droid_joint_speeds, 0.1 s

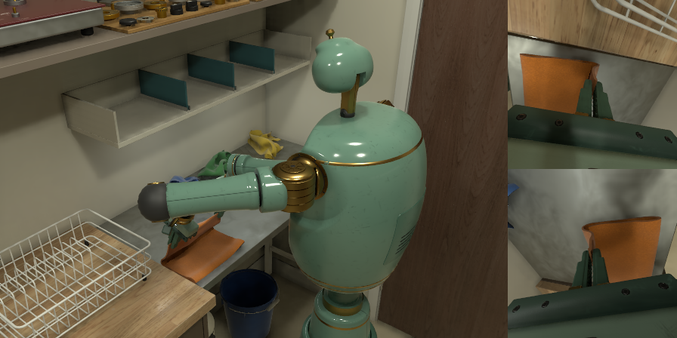R joints 44 4 -59 92 59 -112 7, 466 38 965, 36 14 -92, -93 0 -37, 4. L joints 93 49 -120 112 71 -68 8, 470 253 965, 37 5 -93, 93 0 37, 4. Torso joints 435. Base. Camera -517 1103 1919, 54 -69 -48, -79 -61 -1

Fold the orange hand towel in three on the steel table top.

[-0.18, 0.11, -0.19, 0.32, -0.36, 0.04, 0.16, 1.00, -0.22, 0.21, -0.01, 0.37, -0.75, -0.06, 0.51, 1.00, 0.000, 0.000, 0.000, 0.00]
